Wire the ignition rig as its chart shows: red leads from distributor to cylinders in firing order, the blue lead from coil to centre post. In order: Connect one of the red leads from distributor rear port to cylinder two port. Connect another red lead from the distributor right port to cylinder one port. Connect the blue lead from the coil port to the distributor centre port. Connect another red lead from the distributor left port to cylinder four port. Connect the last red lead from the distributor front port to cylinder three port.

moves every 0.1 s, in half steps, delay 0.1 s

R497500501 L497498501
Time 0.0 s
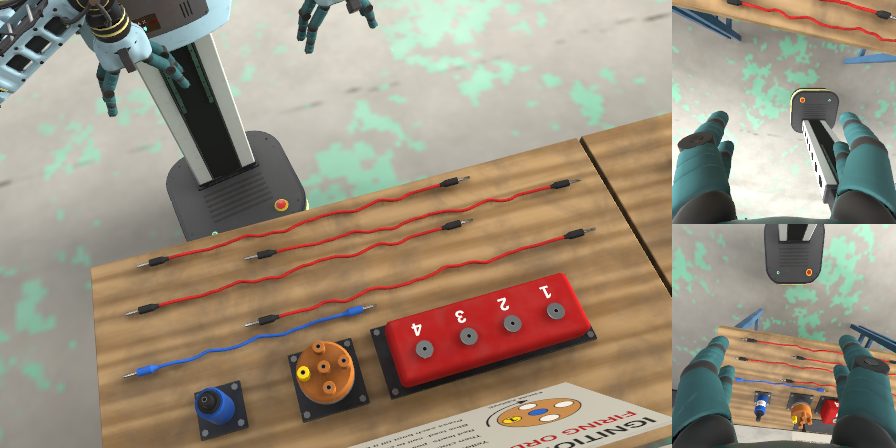C562 R405679414500600500590500543112t519434631i519566631m481566631r481434631e340658390 L487686452500600500410500456112t519566631i519434631m481434631r481566631e500638527

B502503499
B508509496
B517518491
B526527487
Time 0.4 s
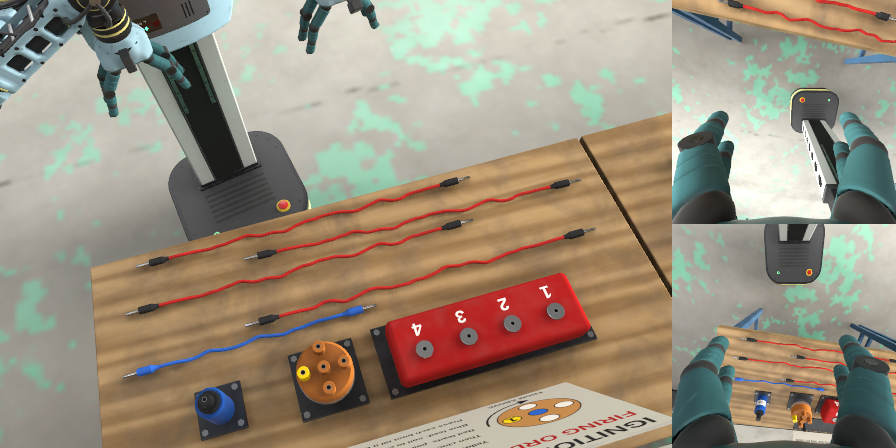C562 R406679413501600500591500542112t519434631i519566631m481566631r481434631e342659390 L489685450501600500410500457112t519566631i519434631m481434631r481566631e502638525

B533535483
B538541480
L503502502 B542545478
B544547477
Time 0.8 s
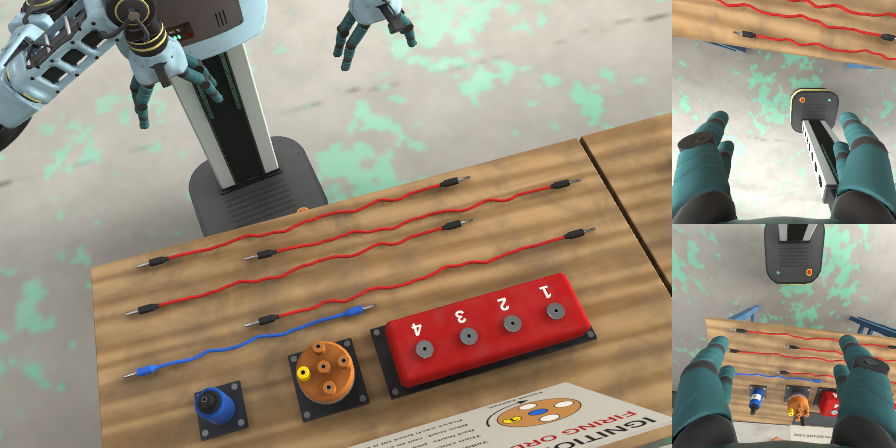C562 R425679404500600500593500536112t519434631i519566631m481566631r481434631e359659385 L511686435500600500407500463112t519566631i519434631m481434631r481566631e529638509

B545547477
R496498502 B543546477
B540543479
B535538482
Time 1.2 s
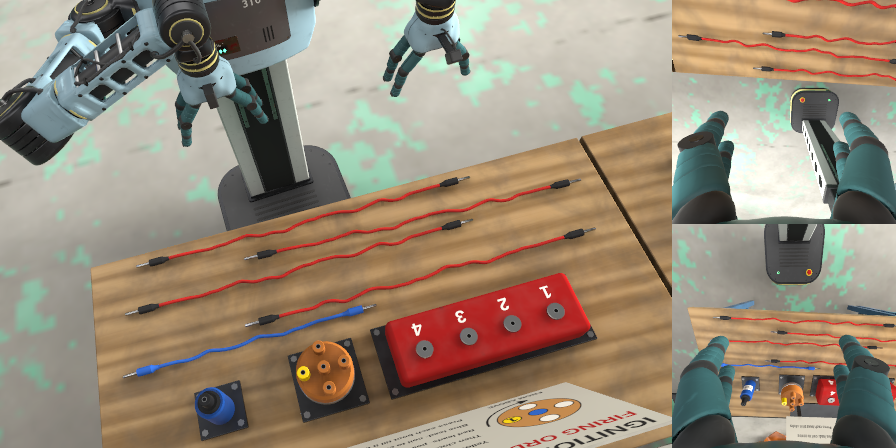C562 R443679394500600500595500531112t519434631i519566631m481566631r481434631e373659380 L530686420500600500405500468112t519566631i519434631m481434631r481566631e549638495

B529531485
B522523488
B514515493
hold
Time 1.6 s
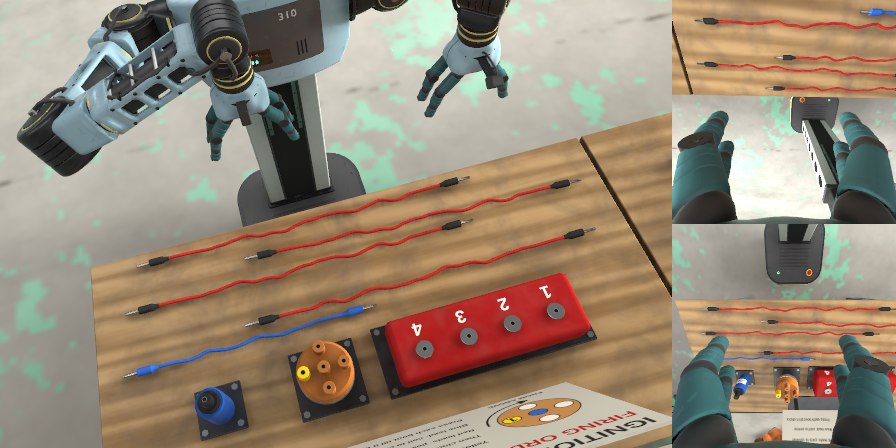C562 R454679386500600500596500527112t519434631i519566631m481566631r481434631e385658375 L542686409500600500404500472112t519566631i519434631m481434631r481566631e567638482

hold
hold
hold
hold
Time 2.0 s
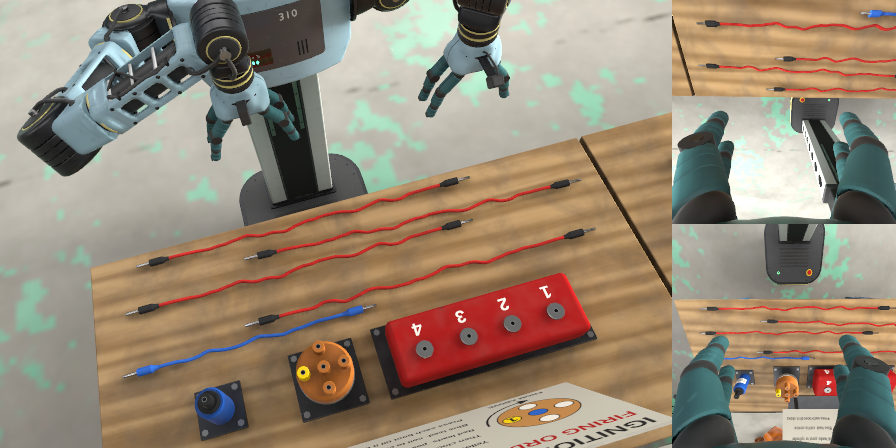C562 R454679387500600500596500527112t519434631i519566631m481566631r481434631e387658374 L542686410500600499404500472112t519566631i519434631m481434631r481566631e568638481

hold
hold
hold
hold
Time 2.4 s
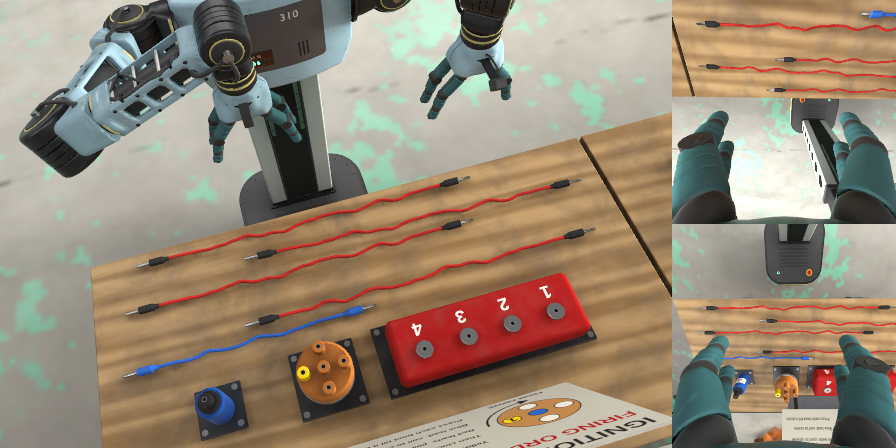C562 R455679386500600500596500527112t519434631i519566631m481566631r481434631e387658374 L543686409500600500404500472112t519566631i519434631m481434631r481566631e568638480

L495500501499500502500
L490504497499496506500
L480510491494490515500e502504504
L467514485488482528500e504510509
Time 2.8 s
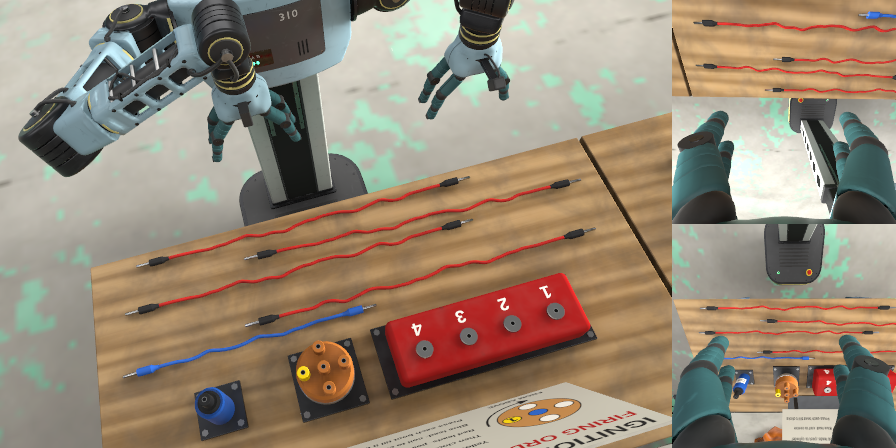C562 R455679386500600500596500527112t519434631i519566631m481566631r481434631e387658374 L542686409498600499404498471112t519566631i519434631m481434631r481566631e569638480

L450516478485472542500e507516516
L435516469483462557500e511524518
L423508457482450571500e514530520
L417496444481438584500e516538523
